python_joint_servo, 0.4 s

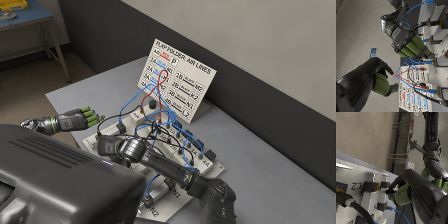R joints 49 12 -70 103 33 -53 -37, 452 139 100, 67 16 -72, -23 97 0, 0, tips 10 34 124, 17 55 125, 6 45 63, -10 43 56, -22 41 51. L joints 16 62 -26 107 -30 31 37, 503 200 206, 84 -42 -34, 24 85 -47, 17, tips 15 -24 125, 15 -70 125, 7 -44 74, -10 -40 66, -21 -39 59. Torso joints 461. Base. Camera -16 -129 826, 70 8 -71, 17 -98 6
right.servo_j([0.849, 0.216, -1.226, 1.804, 0.583, -0.932, -0.639])
right.gripper.move(0.000)
right.move_thumb(0.010, 0.034, 0.124)
right.move_index(0.017, 0.055, 0.125)
right.move_middle(0.006, 0.045, 0.063)
right.move_ring(-0.010, 0.043, 0.056)
right.move_little(-0.022, 0.041, 0.051)
left.servo_j([0.286, 1.074, -0.455, 1.872, -0.521, 0.540, 0.653])
left.gripper.move(0.017)
left.move_thumb(0.015, -0.024, 0.125)
left.move_index(0.015, -0.070, 0.125)
left.move_middle(0.007, -0.044, 0.074)
left.move_ring(-0.010, -0.040, 0.066)
left.move_little(-0.021, -0.039, 0.059)
torso.move(0.461)
base.move(0.000, 0.000, 0.000)

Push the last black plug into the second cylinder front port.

right.servo_j([0.792, 0.224, -1.208, 1.825, 0.502, -0.890, -0.597])
right.move_thumb(0.019, 0.067, 0.109)
right.move_index(0.022, 0.024, 0.108)
right.move_little(-0.021, 0.041, 0.052)
